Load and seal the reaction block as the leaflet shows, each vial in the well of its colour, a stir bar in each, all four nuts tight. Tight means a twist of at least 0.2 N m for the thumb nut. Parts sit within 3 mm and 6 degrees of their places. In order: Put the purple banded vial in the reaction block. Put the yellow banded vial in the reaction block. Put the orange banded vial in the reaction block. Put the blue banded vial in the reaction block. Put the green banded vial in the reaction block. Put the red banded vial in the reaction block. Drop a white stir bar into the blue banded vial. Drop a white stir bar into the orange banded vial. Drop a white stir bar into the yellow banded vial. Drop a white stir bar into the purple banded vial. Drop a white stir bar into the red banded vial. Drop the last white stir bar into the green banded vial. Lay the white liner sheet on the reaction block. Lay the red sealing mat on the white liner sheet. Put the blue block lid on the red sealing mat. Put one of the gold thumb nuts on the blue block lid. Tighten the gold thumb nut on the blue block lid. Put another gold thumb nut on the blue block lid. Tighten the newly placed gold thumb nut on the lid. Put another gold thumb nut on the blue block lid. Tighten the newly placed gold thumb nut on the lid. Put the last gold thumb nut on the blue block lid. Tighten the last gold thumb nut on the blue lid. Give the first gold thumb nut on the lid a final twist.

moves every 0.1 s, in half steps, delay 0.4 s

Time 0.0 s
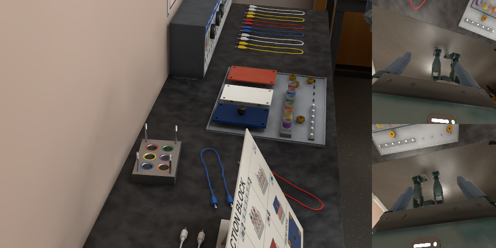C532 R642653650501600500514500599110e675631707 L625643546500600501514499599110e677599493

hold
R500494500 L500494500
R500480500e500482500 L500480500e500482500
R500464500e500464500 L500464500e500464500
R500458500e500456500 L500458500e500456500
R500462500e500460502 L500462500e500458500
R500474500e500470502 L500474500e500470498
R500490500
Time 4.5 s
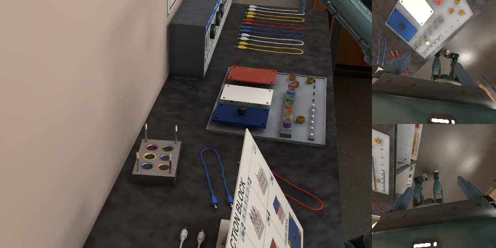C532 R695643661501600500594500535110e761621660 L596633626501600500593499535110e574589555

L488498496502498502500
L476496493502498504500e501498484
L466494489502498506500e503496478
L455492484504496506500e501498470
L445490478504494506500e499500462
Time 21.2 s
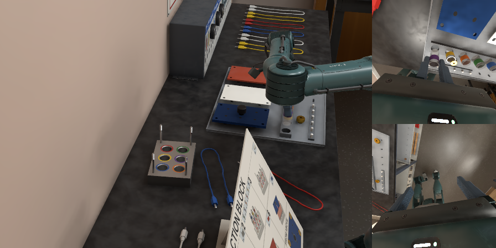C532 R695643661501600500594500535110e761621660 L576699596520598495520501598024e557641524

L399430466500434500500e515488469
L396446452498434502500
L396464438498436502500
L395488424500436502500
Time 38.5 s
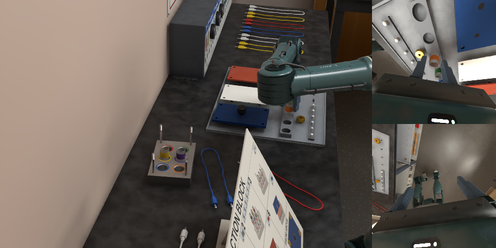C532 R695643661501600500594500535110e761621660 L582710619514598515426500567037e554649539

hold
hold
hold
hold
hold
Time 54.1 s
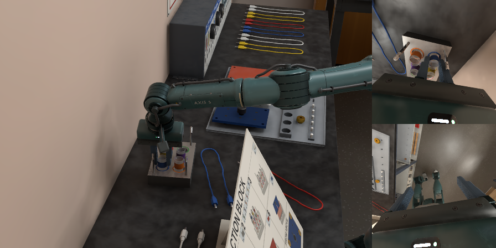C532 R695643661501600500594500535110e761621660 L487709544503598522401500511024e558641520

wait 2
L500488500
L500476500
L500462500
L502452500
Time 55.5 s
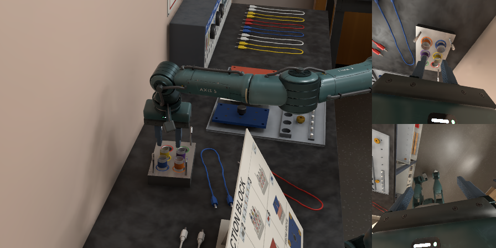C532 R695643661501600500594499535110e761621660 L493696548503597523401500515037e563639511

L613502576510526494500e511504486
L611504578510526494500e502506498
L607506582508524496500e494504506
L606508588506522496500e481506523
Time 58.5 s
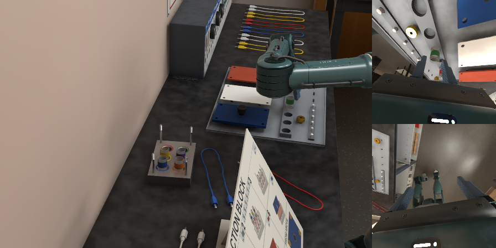C532 R695643661501600500594500535110e761621660 L584706631528591529427501568037e554646542

L500498500500500500482
hold
hold
hold
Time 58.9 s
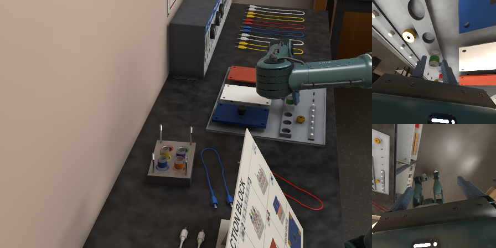C532 R695643661501600500594500535110e761621660 L584710631528591530427501568037e554647542

hold
hold
L498490500
L498478500
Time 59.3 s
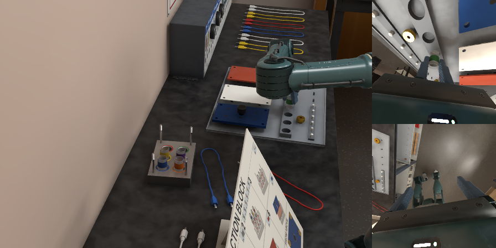C532 R695643661501600500594500535110e761621660 L584710631528591530427501568024e554647542

L500460500
L498448496500498500500
L479446487500492500500
L457452472500486500500
L432456457500478500500
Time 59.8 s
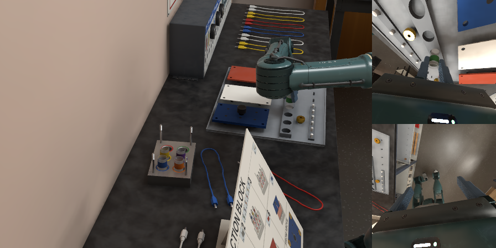C532 R695643661501600500594500535110e761621660 L584708631528591530427500568024e554646542

L414458443500474500500
L403460436500474500500
L401464432500474500500
L401468430498476500500e524496437
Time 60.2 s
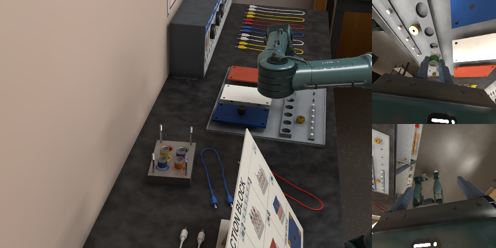C532 R695643661501600500594500535110e761621660 L580696628526591531423500563024e554643536

L403470428498478500500e522502447
L403472426500478500500e520502453
L405476424500478500500e521500461
L405484422500480500500
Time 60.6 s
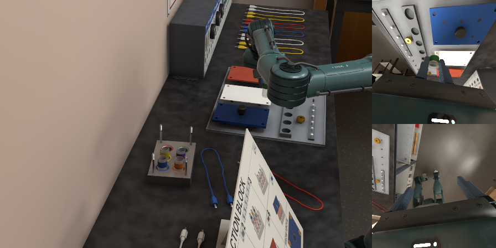C532 R695643661501600500594500535110e761621660 L560688615520591536412500547024e559640520

L405490420500482502500
L407496418498484502500
L407504416498484500500
L411514417500484500500
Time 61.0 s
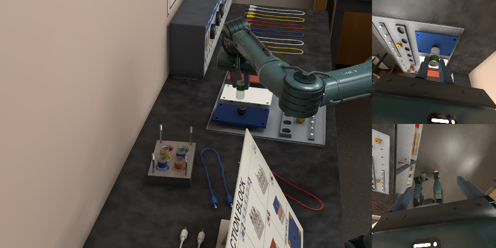C532 R695642661500600500594500535110e761621660 L539682599514591539405501532024e563640510

L417520423500486502500
L432522439498490502500e494508506
L446522452498494500500
L465518469500496502500
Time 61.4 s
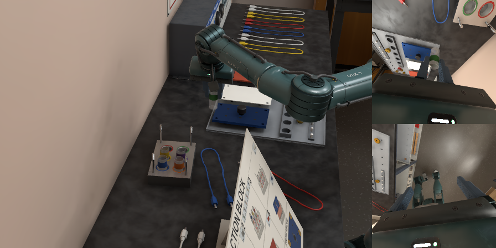C532 R695643661501600500594500535110e761621660 L518681581509591541402501520024e566639505

L479512481
L490504492
hold
hold
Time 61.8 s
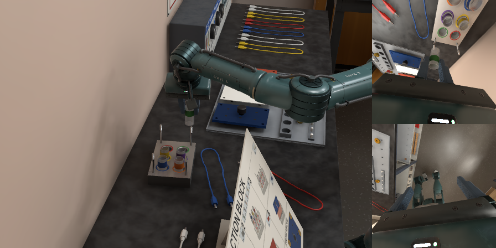C532 R695643661500600500594500535110e761621660 L503685567506591541401501512024e565640507

hold
hold
L500510500
L500524502
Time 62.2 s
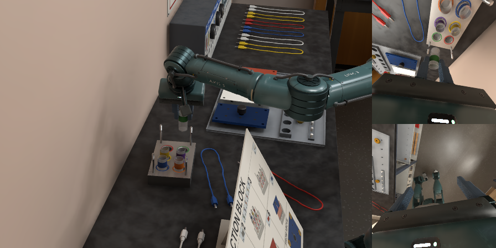C532 R695643661501600500594500535110e761621660 L500687564505591542401500511024e565640507

L500544502
L498558502
L498560502
L500554500
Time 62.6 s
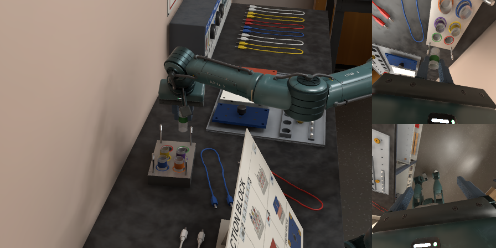C532 R695643661501600500594500535110e761621660 L500688564505591541401500511024e565640507

L502548500
L500540500
L500532500
L500526500
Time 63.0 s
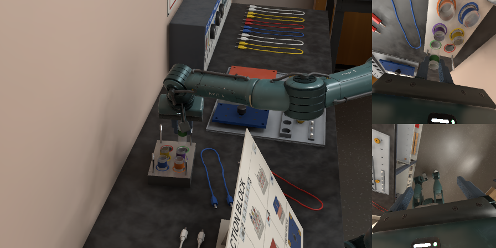C532 R695643661501600500594500535110e761621660 L500700565505591541401500511024e564641508

L500514500
hold
hold
L500498500500500500515
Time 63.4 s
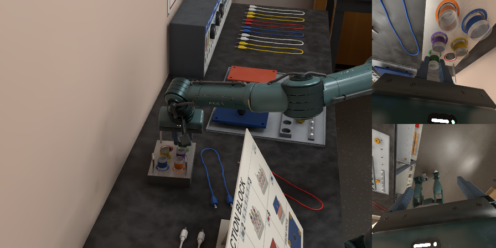C532 R695643661501600500594500535110e761621660 L500708565504591542401500511024e564641510

L500500500500500498510
hold
hold
hold
hold
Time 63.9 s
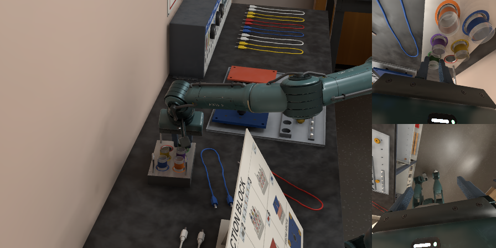C532 R695643661501600500594500535110e761621660 L500709565504591541401500511025e563641510

L500488500
L500476500
L500462498
L500452500
L506446508
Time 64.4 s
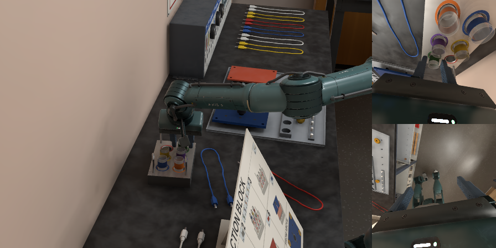C532 R695643661501600500594500535110e761621660 L500709565505591541401501511034e563641511

L515450519498502502503
L538464545498504502500
L561480572498508500500e502504494
L575494587496510500500
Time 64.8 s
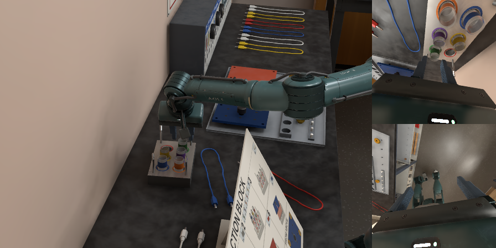C532 R695643661501600500594500535110e761621660 L500701565505591541401501511034e564640509

L586504597496514500500
L590510599496516500500
L590512597496516500500
L592514596494516500500
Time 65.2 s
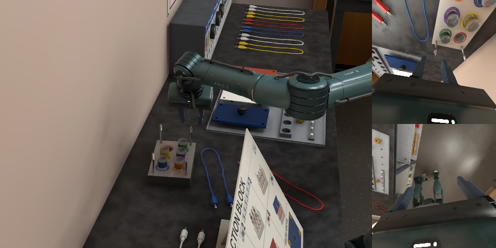C532 R695643661501600500594500535110e761621660 L508693574506592540401500514037e565640507

L592514593494518500500
L594512592494520500500
L592510591496520502500
L594508590494522502500
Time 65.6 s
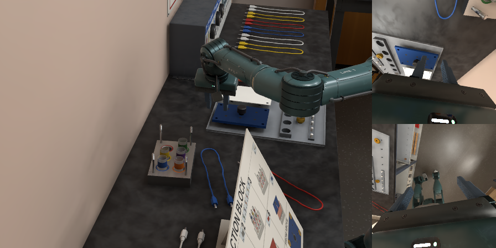C532 R695643661501600500594500535110e761621660 L527695595509593536403500525037e562640512

L596506590494524502500e478508593
L596504588494522502500e484506599
L595502586494522504500e490500606
L593500584494524504500e500504610
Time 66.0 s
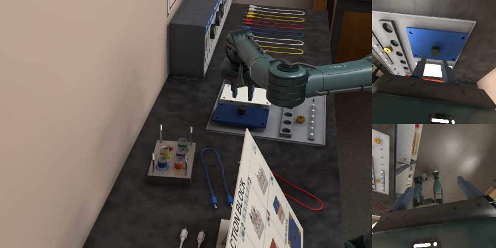C532 R695643661501600500594500535110e761621660 L547698615512595530407500538037e557641525

L587496583494524504500e508504612
L577498571496520502500e514502598
L562496558498516502500
L541496536498510502500
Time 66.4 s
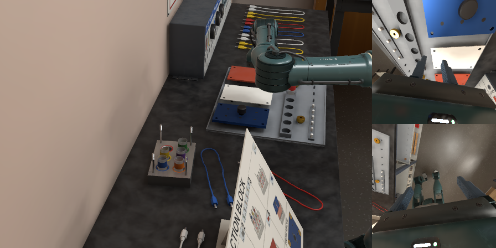C532 R695643661501600500594499535110e761621660 L568699634514596522415500553037e553643547

L525496523498506502500
L510498510
hold
hold
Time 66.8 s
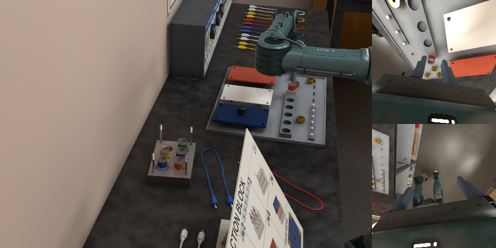C532 R695643661501600500594500535110e761621660 L584698650515598516424501566037e556643568

hold
hold
L502508504
L504516506
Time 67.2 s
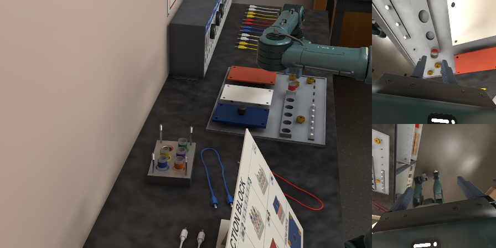C532 R695643661501600500594500535110e761621660 L588698653514598515426501568037e557643573

L506526508
L508532510
L506536506
L502536502
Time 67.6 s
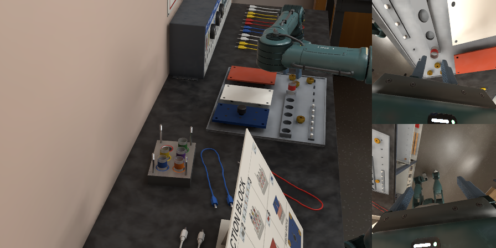C532 R695643661501600500594500535110e761621660 L588699653514598515426500568037e557643573

L500530500
L500522500
hold
hold
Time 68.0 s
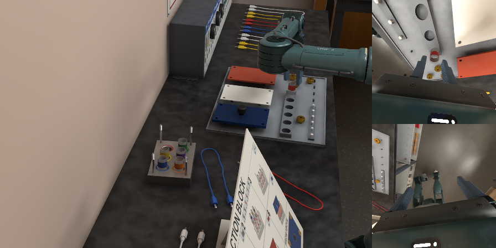C532 R695643661501600500594500535110e761621660 L589706655514598515426501567037e558646575

L500500500500500500482
hold
hold
hold
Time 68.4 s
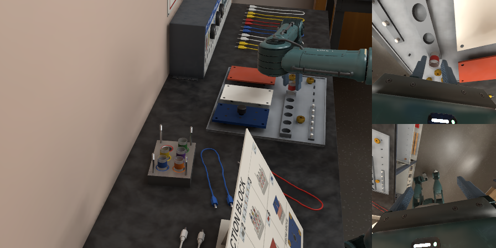C532 R695643661501600500594500535110e761621660 L589709655514598515426500567037e558648575

hold
hold
hold
hold
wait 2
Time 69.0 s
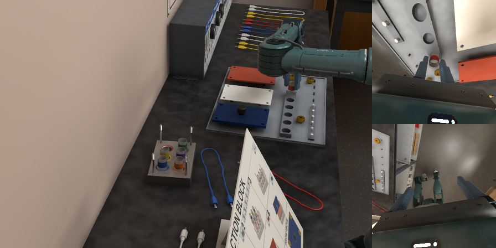C532 R695643661501600500594500535110e761621660 L589710655514598515426501567025e558648575

L500488500
L500474500
L500456500
L496446496e496476492
L473450477500492500500e489476470
L446462452500484500500e482482441
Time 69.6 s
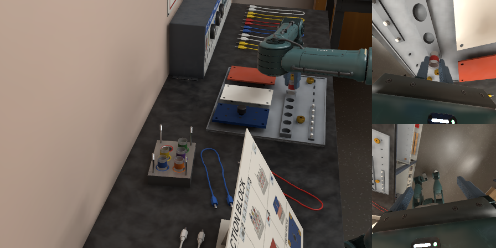C532 R695643661501600500594500535110e761621660 L589708655514598515426501567024e558648575

L423472431500480500500e479490415
L409476419500476500500e482492401
L403478416500476500500e488492398
L401478416500478500500e496492404
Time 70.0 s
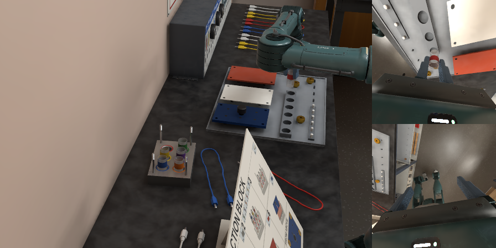C532 R695643661500600500594500535110e761621660 L585698651513598516424500564024e557643572

L401482416498478500500
L399484418498478500500
L397484418500480500500
L399486418500482500500
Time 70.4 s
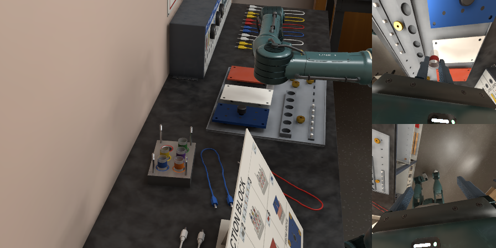C532 R695643661501600500594500535110e761621660 L566692634511598518414500550024e553641551

L397486418498484500500
L397488418498484500500
L397490418500484502500
L397494418500484502500
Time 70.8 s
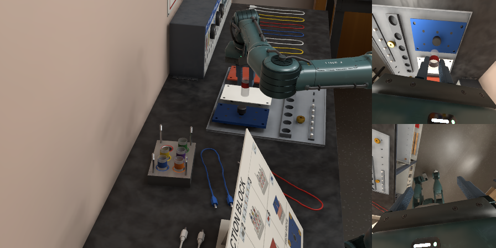C532 R695643661501600500594500535110e761621660 L544689616508598520407501536024e555641533

L397494416500486502500
L401498416498488500500
L406502412498488500500
L417504413500488502500
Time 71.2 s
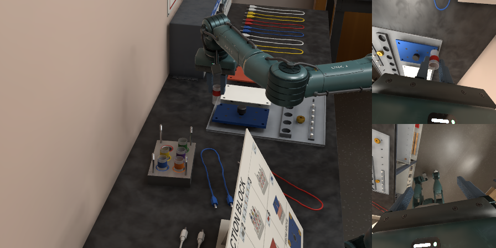C532 R695643661501600500594500535110e761621660 L521686598506598521403501525024e557640523

L429502421500490502500
L445502436498492502500
L464504459
L479502475500498500500
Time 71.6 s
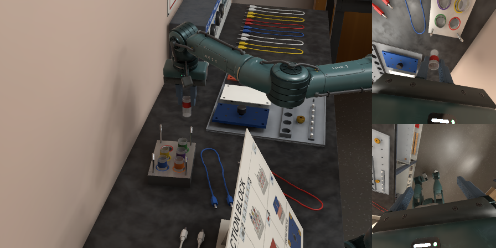C532 R695643661501600500594500535110e761621660 L500686579505598521401501516024e558640522

L492500488500498500500
L498500498
hold
hold
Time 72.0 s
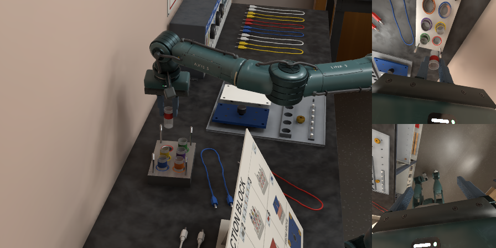C532 R695643661501600500594500535110e761621660 L490687567503598522401501511024e557640524

hold
L500510500
L500524500
L500544498
L500556496
